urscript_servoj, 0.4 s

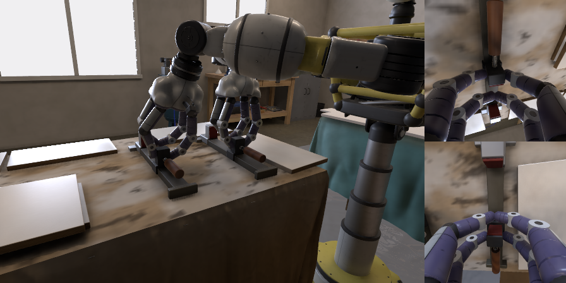R joints 95 29 -87 101 -88 93 70, 684 -137 67, 7 1 -100, -100 -3 -7, 0, tips 29 -11 229, 29 9 228, -29 29 235, -29 -30 235. L joints 92 -6 -82 40 -94 76 46, 952 -140 75, 24 -26 -93, 97 3 24, 34, tips 30 29 235, 29 -31 234, -29 -10 227, -29 9 227. Torso joints 523. Camera 1171 606 353, -45 -84 -32, -88 47 2
servoj([1.6560, 0.5141, -1.5121, 1.7638, -1.5441, 1.6276, 1.2212]) # right
rq_move(255) # right
set_thumb([0.029, -0.011, 0.229]) # right
set_index([0.029, 0.009, 0.228]) # right
set_middle([-0.029, 0.029, 0.235]) # right
set_ring([-0.029, -0.030, 0.235]) # right
servoj([1.6061, -0.1127, -1.4330, 0.7007, -1.6445, 1.3188, 0.8096]) # left
rq_move(212) # left
set_thumb([0.030, 0.029, 0.235]) # left
set_index([0.029, -0.031, 0.234]) # left
set_middle([-0.029, -0.010, 0.227]) # left
set_ring([-0.029, 0.009, 0.227]) # left
set_torso([0.523])

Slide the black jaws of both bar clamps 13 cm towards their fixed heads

servoj([1.6680, 0.5125, -1.5064, 1.7626, -1.5351, 1.6414, 1.2229]) # right
rq_move(7) # right
set_thumb([0.029, -0.118, 0.235]) # right
set_index([0.029, 0.113, 0.236]) # right
set_middle([-0.029, 0.111, 0.236]) # right
set_ring([-0.029, -0.111, 0.236]) # right
servoj([1.6151, -0.1095, -1.4290, 0.7123, -1.6421, 1.3216, 0.8194]) # left
rq_move(201) # left
set_thumb([0.030, 0.034, 0.235]) # left
set_index([0.029, -0.036, 0.235]) # left
set_middle([-0.029, -0.015, 0.228]) # left
set_ring([-0.029, 0.014, 0.228]) # left
